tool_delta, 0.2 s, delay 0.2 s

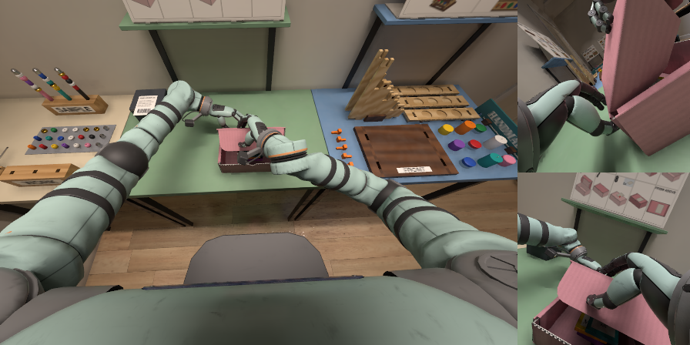R -47 394 318, -54 80 27, -3 -34 94, 41, tips 14 14 105, 18 65 105, 3 69 105. L -76 498 428, 43 88 -19, -90 42 -9, 33, tips 13 -16 105, 17 -63 105, 3 -62 105. Base. Camera 545, 1 89 45, 100 -1 0

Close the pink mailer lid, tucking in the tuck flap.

R498500503495497498495t499501500i500498500m500497500 L500500500t500500500i501500500m500500500 B500500500
